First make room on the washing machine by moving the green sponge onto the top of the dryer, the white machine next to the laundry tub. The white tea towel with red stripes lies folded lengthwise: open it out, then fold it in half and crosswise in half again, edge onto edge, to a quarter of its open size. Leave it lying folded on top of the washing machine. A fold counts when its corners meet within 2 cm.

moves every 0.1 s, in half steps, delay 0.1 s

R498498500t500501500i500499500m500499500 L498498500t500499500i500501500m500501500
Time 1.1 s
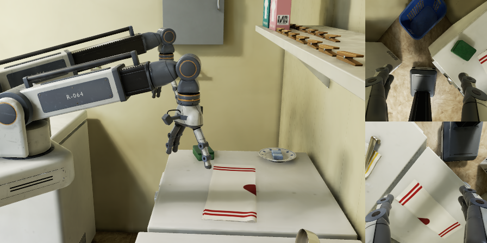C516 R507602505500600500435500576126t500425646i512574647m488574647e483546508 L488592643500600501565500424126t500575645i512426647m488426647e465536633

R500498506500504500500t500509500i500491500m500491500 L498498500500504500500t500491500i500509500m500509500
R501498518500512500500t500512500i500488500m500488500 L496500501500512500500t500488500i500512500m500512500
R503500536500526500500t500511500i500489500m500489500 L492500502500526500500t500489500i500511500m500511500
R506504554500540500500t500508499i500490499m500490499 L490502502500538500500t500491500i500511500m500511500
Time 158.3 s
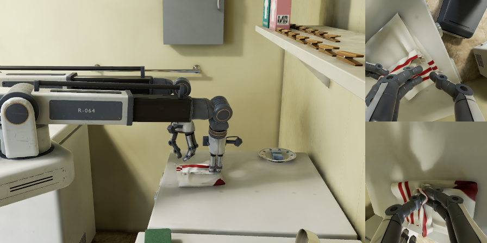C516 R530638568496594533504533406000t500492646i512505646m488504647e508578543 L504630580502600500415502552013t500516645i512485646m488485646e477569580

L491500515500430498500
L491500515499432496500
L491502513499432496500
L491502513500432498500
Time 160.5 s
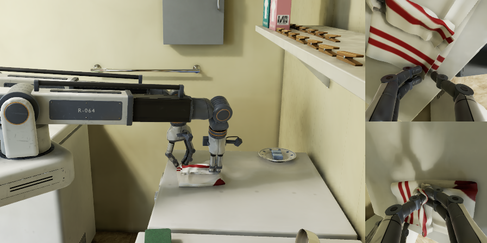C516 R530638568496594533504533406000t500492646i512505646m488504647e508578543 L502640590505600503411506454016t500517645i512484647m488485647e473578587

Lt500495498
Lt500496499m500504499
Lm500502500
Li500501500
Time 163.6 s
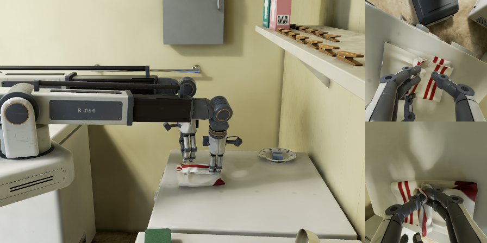C516 R530638568496594533504533406000t500492646i512505646m488504647e508578543 L507629575499600501470499595020t500519646i512482647m488482647e482568576

L498498500
L498498499500502500500t500502500i500498500m500498500
L500500492500514500500
L502502483498528499500
L502506475498542499500
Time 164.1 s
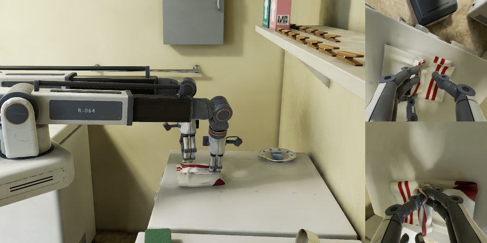C516 R530638568496594533504533406000t500492646i512505646m488504647e508578543 L507629574499600501477499597023t500520646i512481647m488480647e482568575

L501508473500546500500
L501514479500534500500
L499520490500518500500
L498524499
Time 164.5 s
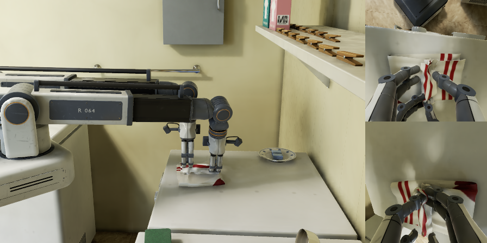C516 R530638568496594533504533406000t500492646i512505646m488504647e508578543 L508633569499600500504500600023t500521646i512480647m488480647e483571571

L498524500
L498520500
L498514500
L498508500
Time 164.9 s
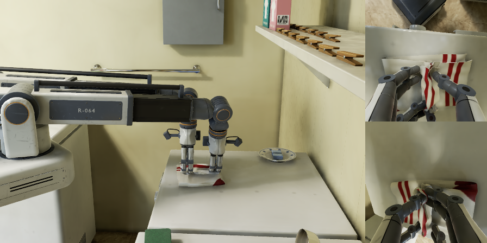C516 R530638568496594533504533406000t500492646i512505646m488504647e508578543 L508637569499600500505500600023t500521646i512480647m488480647e483575571

hold
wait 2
Lt500494500i500505500m500505500
hold
Lt500494500i500505500m500505500
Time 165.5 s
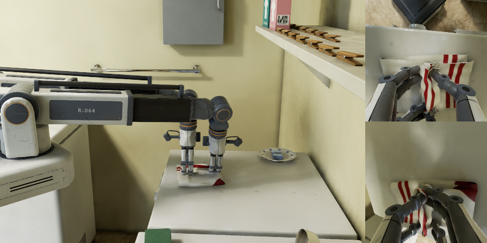C516 R530638568496594533504533406000t500492646i512505646m488504647e508578543 L508638569499600500505500600022t500520646i512481647m488480647e483576571

Lt500494500i500506500m500505500
Lt500494500i500506500m500505500
Lt500494500i500506500m500505500
Lt500494500i500506500m500505500
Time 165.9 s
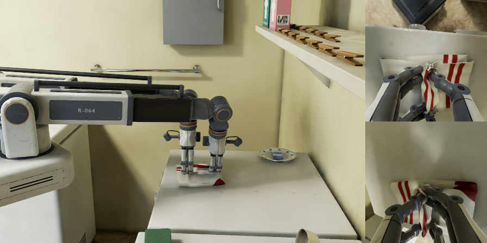C516 R530638568496594533504533406000t500492646i512505646m488504647e508578543 L508638569499600500505500600006t500511646i512488647m488487647e483576571

Lt500494500i500506500m500505500
Lt500494500i500506500m500505500
Lt500493499i500507499m500506500
Lt500497498i500509498m500506499
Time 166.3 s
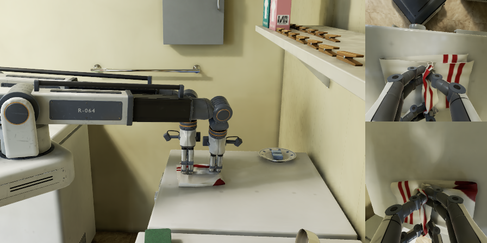C516 R530638568496594533504533406000t500492646i512505646m488504647e508578543 L508638569499600500505500600000t500508647i512491648m488491647e483576571

Lt500497498i500505498m500507499
Lt500493497i500506497m500504498
Lt500489496i500507497m500505498
Lt500486494i500510495m500507496
Lt500486494
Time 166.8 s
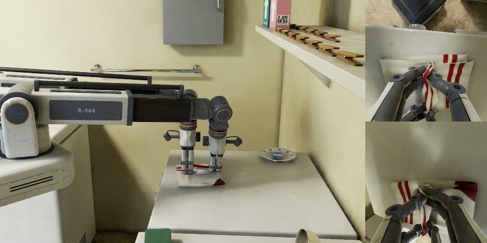C516 R530638568496594533504533406000t500492646i512505646m488504647e508578543 L508638569499600500505500600000t500508647i512492648m488494648e483576571

hold
Li500510496
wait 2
R497490503 L496490501500498500500
R496482507498500500500 L497482503
R495472512 L496472507500496498500
R495466514496500501500 L497464511500494498500
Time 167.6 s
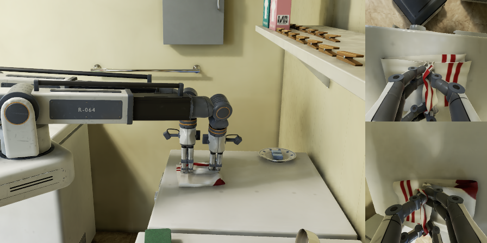C516 R530636569496595532504533406000t500492646i512505646m488504647e508576543 L508636570499600500504500600000t500508647i512492648m488493647e483575571

R493468520 L496466516500494500500
R492474527498500500500 L495474520500496500500
R491482531499500502500 L492484527
R492488533 L491490529500498500500
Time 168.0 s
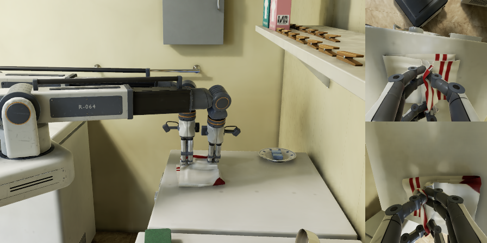C516 R529630573495595531503531405000t500492646i512505646m488504647e507571548 L507630573500600500500500600000t500508647i512492648m488493647e482570574

R492494535 L491496531
R492498533 L493500529
R493504529499500502500 L492508525
R494508524 L493512522
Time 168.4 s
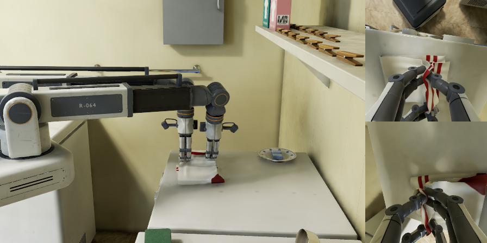C516 R528630581494595530503530405000t500492646i512505646m488504647e507571555 L505631580499600500499500600000t500508647i512492648m488493647e480570580

R495512522 L495516522
R495510520 L495516520
R494508518 L493512514
R495504512 L496506509
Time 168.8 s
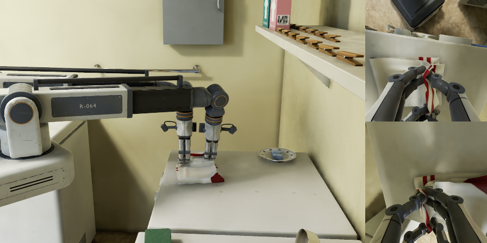C516 R527632585493595530503530405000t500492646i512505646m488504647e507573558 L505634584499600500499500600000t500508647i512492648m488493647e480572583

R497500505 L497502505
hold
hold
hold
R496500501498498500500 L497500503
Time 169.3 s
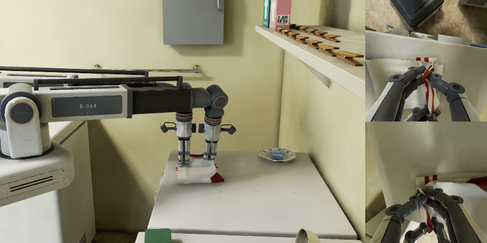C516 R527633586493595530503530405000t500492646i512505646m488504647e507573559 L505635585499600500499500600000t500508647i512492648m488493647e480574584

R497504503 L497504505
R495508503 L495508505
R495512503 L495512503
R496510501 L494510501
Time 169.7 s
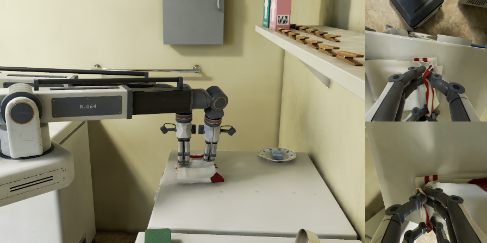C516 R526635586493596529503529404000t500492646i512505646m488504647e507574560 L504637586499600500499500600000t500507647i512492648m488493647e479575585

R498506499 L496508499
R498502499
hold
hold
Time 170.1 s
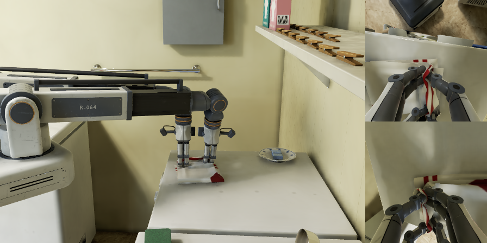C516 R526637586493596529503529404000t500492646i512505646m488504647e507576560 L504639586499600500499500600000t500507647i512492648m488493647e479576585

hold
R498490500 L498490500
R497486503 L497484503
R495484505498500499500 L496482507
R496486507 L494484510
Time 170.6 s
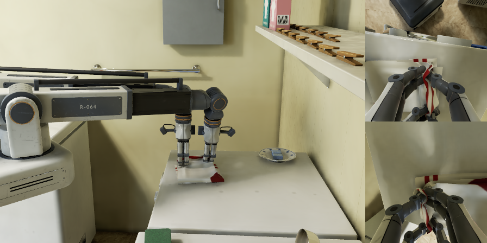C516 R526635587493596529503529404000t500492646i512505646m488504647e507575560 L504637586499600500499500600000t500507647i512492648m488493647e479575585

R495494505498500500500 L496492507
R496502501 L496502501
R499506494 L498506492
R499506490502500500500 L499506488
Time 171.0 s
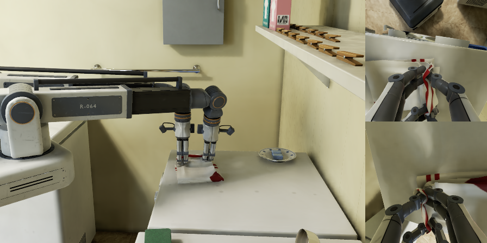C516 R526635588493596527503528404000t500492646i512505646m488504647e507574562 L503637587499600500499500600000t500507647i512492648m488493647e478574586

R498506490 L499504488
R498504492 L498502490
L497500495
hold
